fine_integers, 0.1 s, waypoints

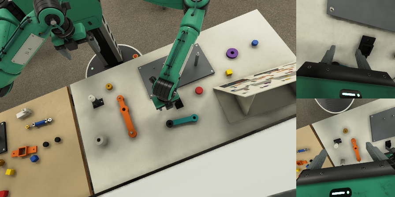R 418 73 319, 0 0 -100, 0 100 0, 110. L 629 341 35, 0 0 -100, -18 98 0, 56. Camera 899 310 891, -36 -5 -93, 23 96 -14
41775,7349,31852,0,-31400,27,11000,62857,34100,3475,-2829,31270,56,5648

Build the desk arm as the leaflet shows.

41779,7355,31851,-1,-31405,14,11000,62785,34360,3505,-2831,31265,51,5648
